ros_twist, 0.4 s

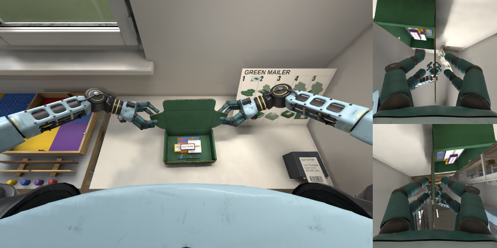R 428 -162 954, -8 84 -53, -99 -2 10, 22, tips 19 -19 131, 19 19 131, -19 20 131, -19 -19 131. L 422 141 951, -2 -85 -53, 100 3 -9, 37, tips 19 26 131, 19 -27 131, -19 -27 131, -19 27 131. Base. Head 0 62. Camera 118 0 1473, 47 0 -88, 0 -100 0

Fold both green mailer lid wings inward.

right_twist: {linear: {x: 0.000, y: 0.000, z: 0.000}, angular: {x: 0.00, y: 0.00, z: 0.00}}
right_gripper: {position: 0.007}
right_thumb: {thumb_x: 0.000, thumb_y: 0.016, thumb_z: 0.000}
right_index: {index_x: 0.000, index_y: -0.014, index_z: 0.000}
right_middle: {middle_x: 0.000, middle_y: -0.014, middle_z: 0.000}
right_ring: {ring_x: 0.000, ring_y: 0.015, ring_z: 0.000}
left_twist: {linear: {x: 0.000, y: 0.000, z: 0.000}, angular: {x: 0.00, y: 0.00, z: 0.00}}
left_gripper: {position: 0.022}
left_thumb: {thumb_x: 0.000, thumb_y: -0.016, thumb_z: 0.000}
left_index: {index_x: 0.000, index_y: 0.014, index_z: 0.000}
left_middle: {middle_x: 0.000, middle_y: 0.014, middle_z: 0.000}
left_ring: {ring_x: 0.000, ring_y: -0.011, ring_z: 0.000}
cmd_vel: {linear: {x: 0.000, y: 0.000}, angular: {z: 0.000}}
head: {pan: 0.00, tilt: 0.00}
